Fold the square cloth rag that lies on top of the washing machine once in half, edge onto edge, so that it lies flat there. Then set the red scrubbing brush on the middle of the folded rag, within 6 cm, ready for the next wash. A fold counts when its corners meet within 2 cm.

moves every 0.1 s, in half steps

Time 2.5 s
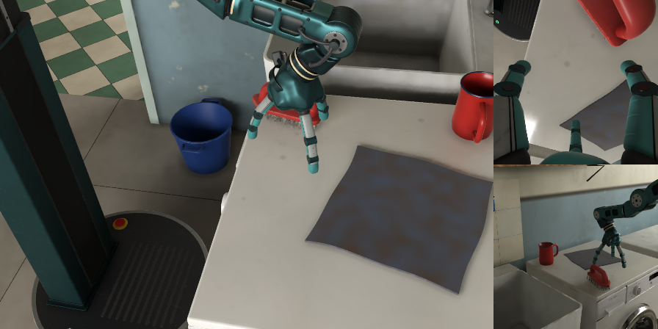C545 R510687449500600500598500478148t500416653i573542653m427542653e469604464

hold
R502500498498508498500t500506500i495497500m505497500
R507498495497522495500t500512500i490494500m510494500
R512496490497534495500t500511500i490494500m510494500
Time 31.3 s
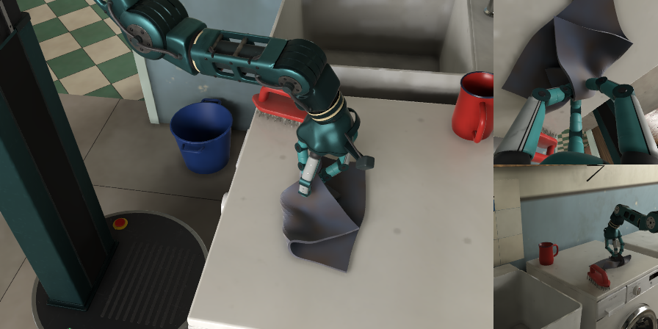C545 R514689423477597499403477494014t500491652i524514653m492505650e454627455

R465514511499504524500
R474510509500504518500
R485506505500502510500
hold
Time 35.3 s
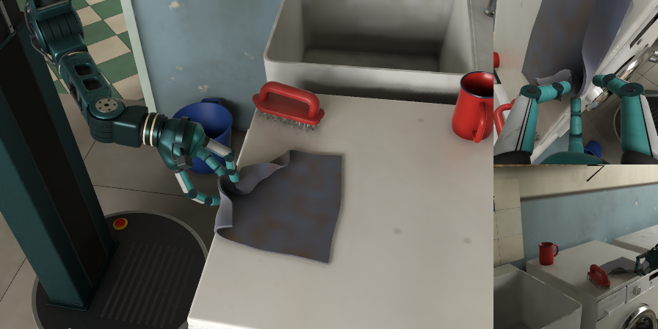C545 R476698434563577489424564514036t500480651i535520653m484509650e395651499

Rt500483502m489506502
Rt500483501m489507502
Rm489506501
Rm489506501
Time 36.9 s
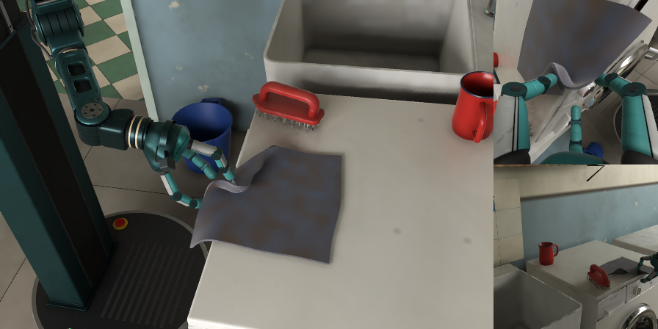C545 R469701435565575486427566516068t500458653i537521653m464521653e394650503

R481508504
R489504502500502500500
R494504501
R496502501
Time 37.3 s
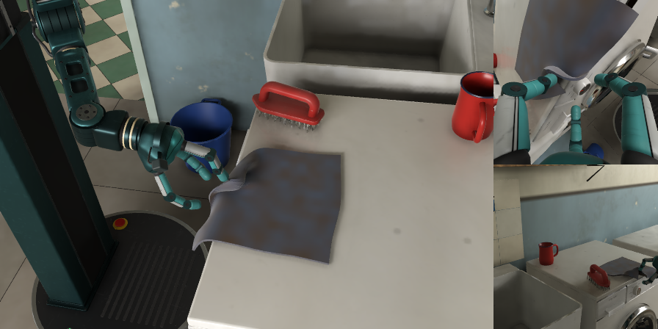C545 R466702436565574485427567516068t500458653i537521653m464521653e395649506

hold
hold
hold
hold
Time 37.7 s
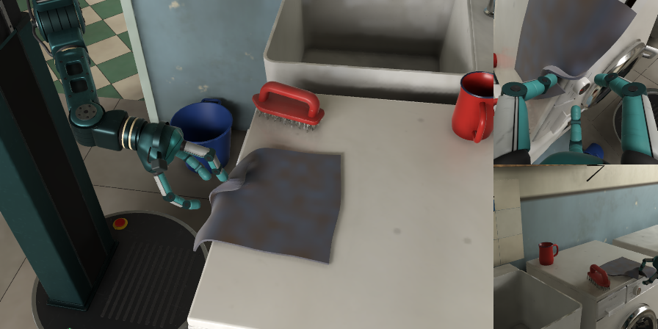C545 R466702436565575485427567516068t500458653i537521653m464521653e395649506

hold
hold
hold
hold
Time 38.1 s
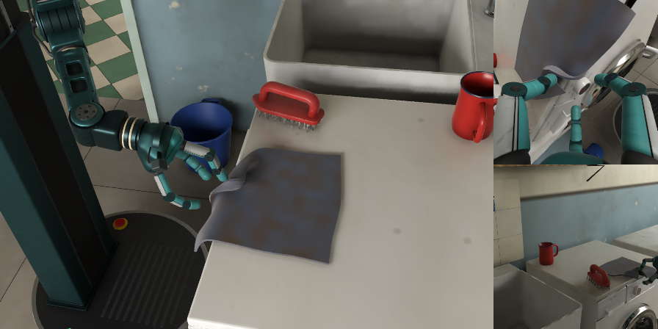C545 R466702436565575485427567516068t500458653i537521653m464521653e395649506

R500496498t500501500i499499500m501500500
R493478494502496511500t500502500i498499500m502499500
R486456489505492526500t500509498i489494497m510494497
R495440487508494539500t500503500i498499500m502499500
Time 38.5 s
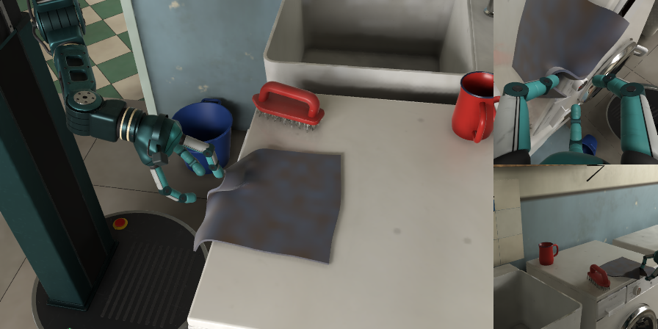C545 R464696435556582490419557515056t500463652i531518652m469518651e395650505

R515436487511498545500t500507498i492495498m508495498
R540438484511504547500t500498501i503502501m497501501
R559446482509508545500
R577468481507508536500
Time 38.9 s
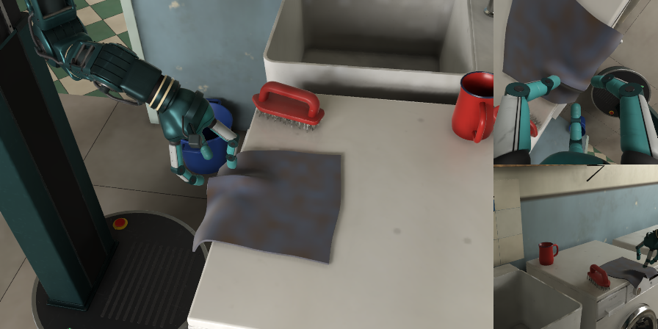C545 R473684431526597494406526520058t500462653i532519652m468519652e399652489

R588490479506504528500
R590504480506500522500
R590508480504500519500
R590510480505500517500
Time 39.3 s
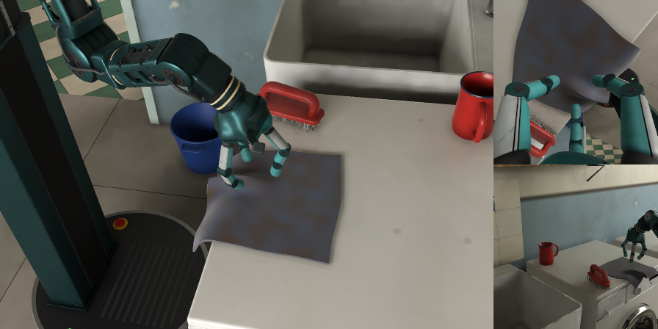C545 R492685427508600498403509521060t500462653i533519652m467519652e418649473

R590512480505500517500
R586522481503500513500
R577536483501500506500
R553550489500500502500
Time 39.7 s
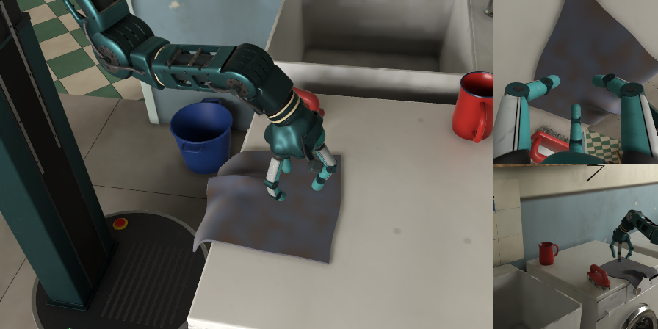C545 R510692423499600501402499522060t500462653i533519652m467519652e436641463

R532556492
R513548497
R502536498
R500520500
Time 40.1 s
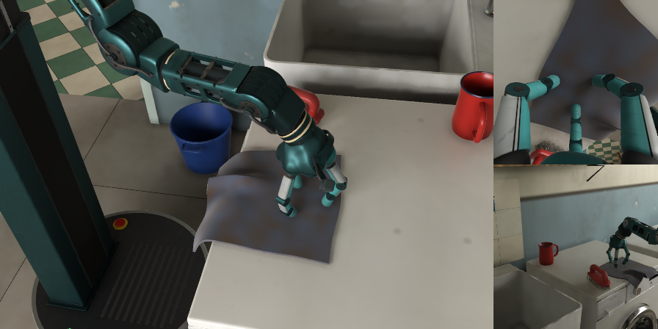C545 R513700423500600500402499521060t500462653i533519652m467519652e440639462

hold
hold
R476504505
R453504511
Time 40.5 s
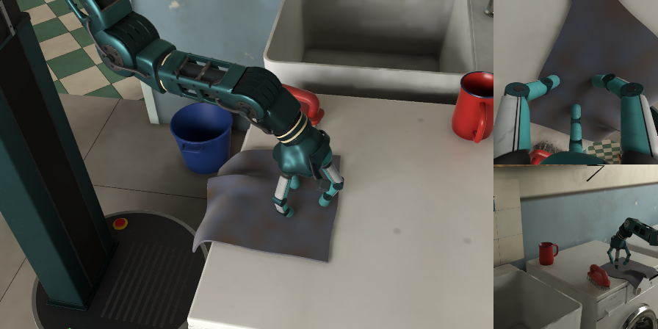C545 R510700423500600500402500521060t500461653i533519652m467519652e438640463

R432504514
R419504518m500500501
R418504520
R425504517
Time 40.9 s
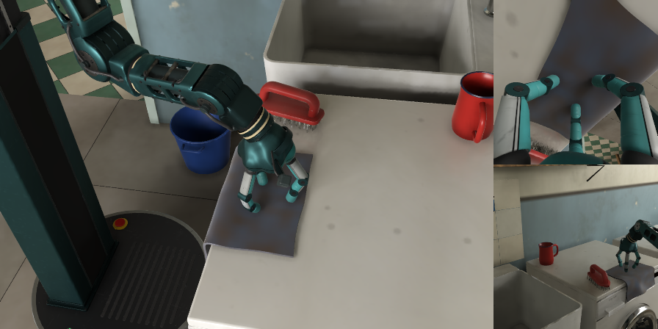C545 R494700427501600500402501522060t500461653i533519652m467519653e425647469

R440506514
R453506511
R472504506t500500499m499501500
R487504503
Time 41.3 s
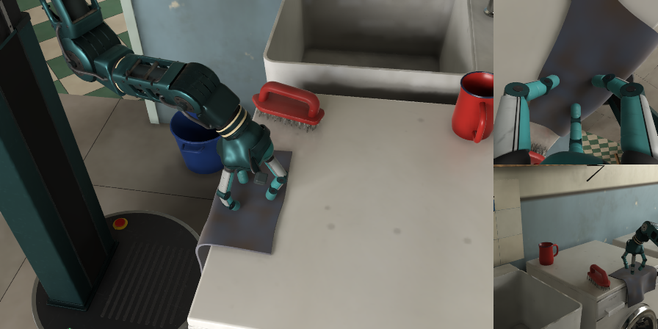C545 R487700428501600500402501521060t500461652i533519652m468519653e418649473

Rm498501500
Rt500501500i500500501
hold
hold
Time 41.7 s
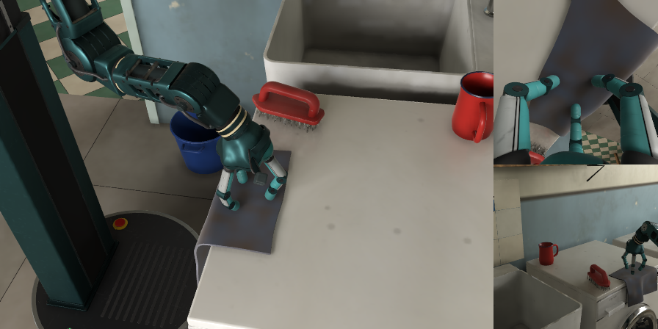C545 R487700428500600500402500521059t500462652i533519653m467519652e418649473

hold
Rm498501500
Rt500500501
Ri501501500
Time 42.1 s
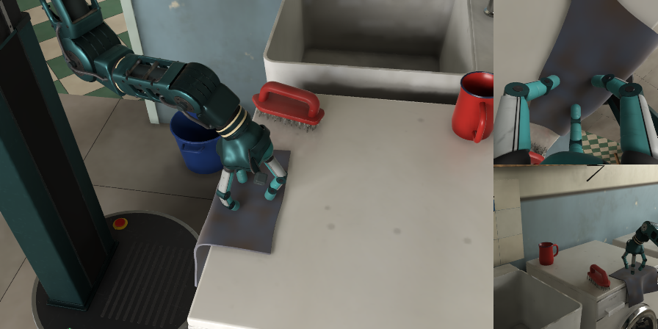C545 R487700428500600500402500521060t500462652i533519653m466519652e418649473

Rm499501501
hold
hold
hold
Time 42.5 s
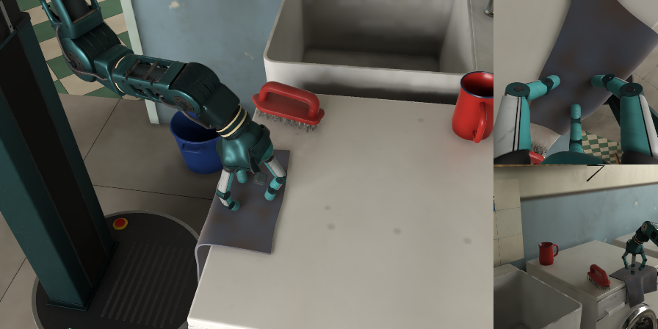C545 R487700428500600500402500521060t500462653i533519653m466519653e418649473

hold
Ri502501500
hold
hold
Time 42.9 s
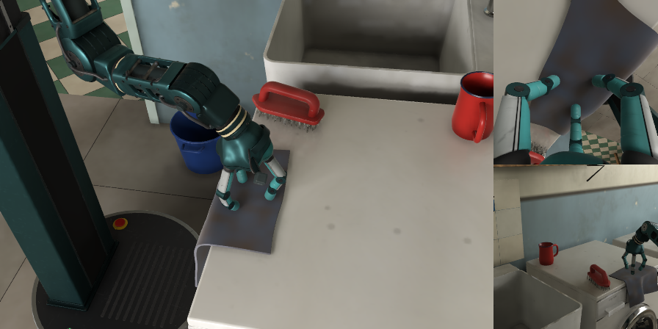C545 R487700428500600500402500521061t500462653i533519652m466519653e418649473

Rm499500500
hold
Rm501500500
Rt500499499
R500504500
R517504495
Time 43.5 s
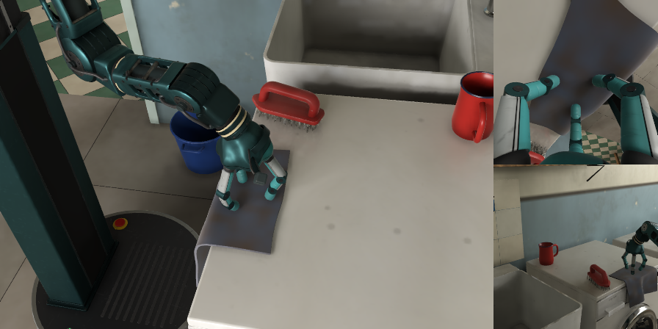C545 R487700428500600500402500521061t500462652i534519652m467519653e418649473

R541504490
R560504486t500499500
R573504482t500503500i495497499m506497499
R580504480t500507499i489494497m511494497
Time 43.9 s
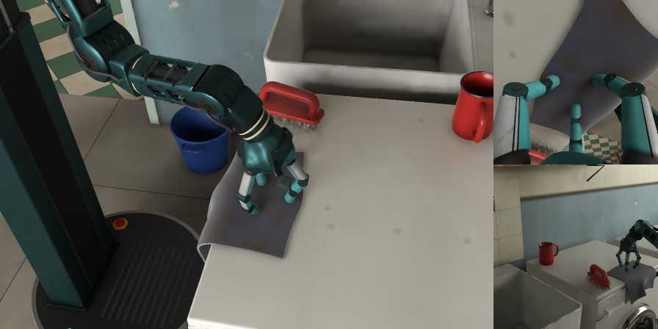C545 R498701425500600500402500522060t500462652i534520652m467519652e428646468

R582504480t500510498i485491496m515492496
R575502481t500506499i490494498m509495498
R569500484i496498500m503498500
R554500487t500500501i500500501
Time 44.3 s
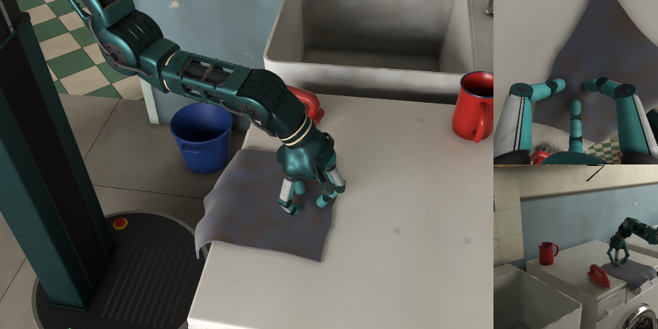C545 R514701422499600500402499522035t500472650i522513650m479512650e442637460

R537500491t500499502i502501502m499501502
R522500494m498501502
R511502498
hold
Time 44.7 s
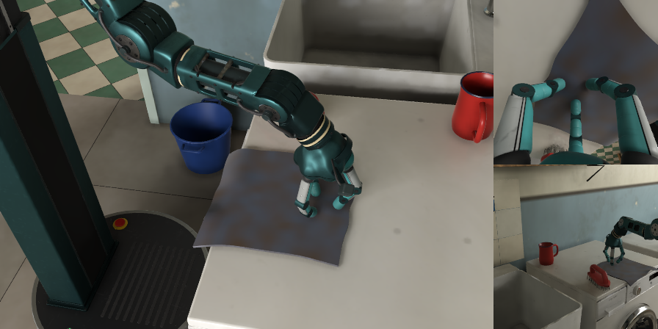C545 R520701420500600500402500522039t500472651i524514651m477513652e447633458

hold
hold
Ri501500501
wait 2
R507494497t500498501i501501501m499501501
R511484496t500494501i505503501m494503501
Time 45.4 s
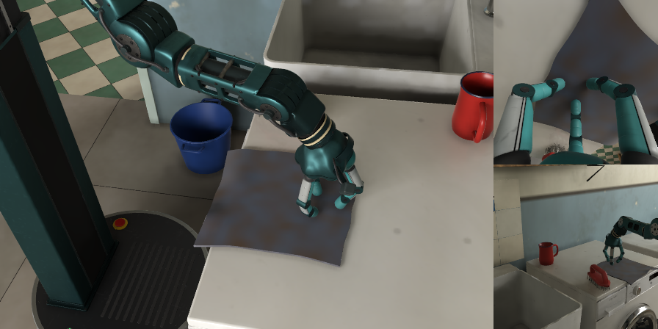C545 R521700420500600500402500522041t500470652i525514652m476514652e448633458

R495464503499500496500t500488501i510506501m489506501
R467450512496500489500t500487500i512507500m487507500
R434456523496500481500
R412468531495500476500
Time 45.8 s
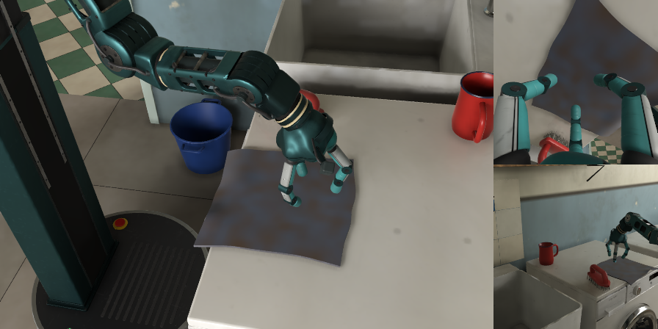C545 R513691423510599497403511521068t500457652i536521653m464521653e438641463

R403478533495500474500t500499500
R402486531495500474500
R402496529495500473500
R402506529494500470500
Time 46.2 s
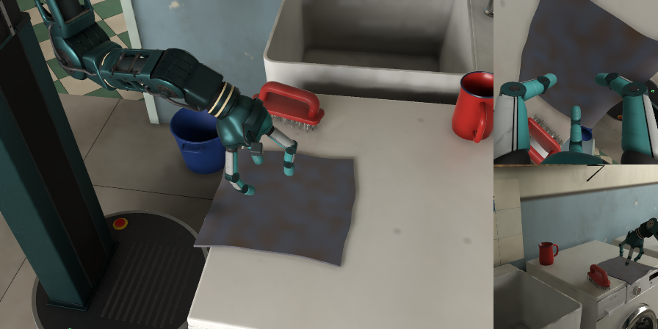C545 R492688429530595493407531520070t500457652i538522653m463522653e413651477

R401512526494500468500
R399518524494500468500
R401526522492500468500
R410536520491500465500
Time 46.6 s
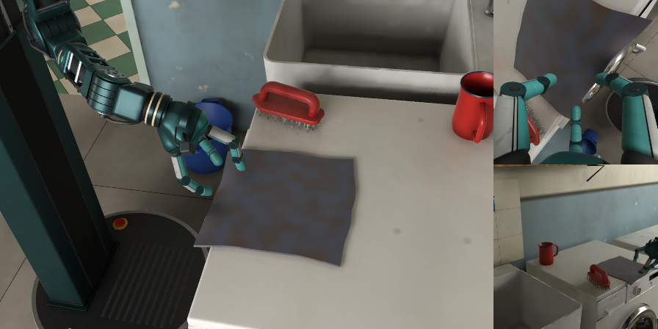C545 R472692434552585489417553518070t500457652i538522653m463522653e394651498

R440554514492500470500
R472568506494502478500
R492560500497502487500
R496542497498500491500
